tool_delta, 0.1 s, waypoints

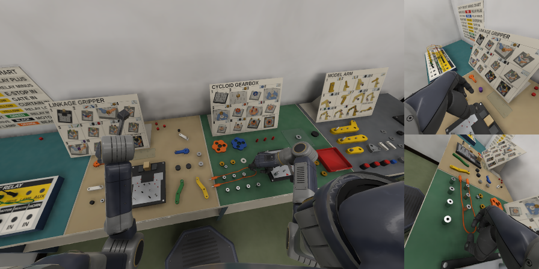R 278 690 311, -1 100 0, -96 -1 27, 6, tips 17 32 106, 18 63 108, 6 44 74, -10 40 66, -21 39 60. L -313 484 307, 4 91 42, 100 0 -9, 14, tips 15 -26 124, 15 -68 125, 6 -43 74, -10 -40 66, -21 -39 60. Base. Head -11 52. Camera 708, 0 78 62, 100 0 0

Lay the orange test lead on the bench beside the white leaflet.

R501502514501500505499t500500500i500500500m500500500r500500500l500499499 L500500500500499501501t500500500i500500500m500500500r500500499l500500500 B500499500 E500500
